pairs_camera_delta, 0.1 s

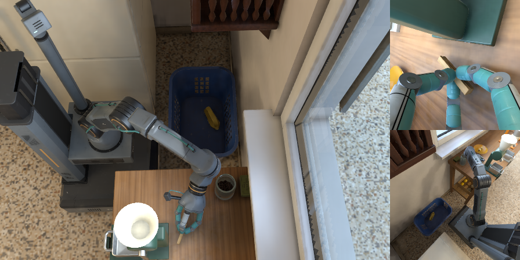R -41 337 1302, -30 91 29, 27 -21 94, 5, tips 0 -8 144, 10 4 145, -12 4 146. Camera 2212, -1 -41 -91

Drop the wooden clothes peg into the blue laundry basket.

position x=+2 y=-21 z=-15 grip=-5 thumb thumb_x=+0 thumb_y=+0 thumb_z=+0 index index_x=-7 index_y=-2 index_z=-3 middle middle_x=+8 middle_y=-2 middle_z=-3
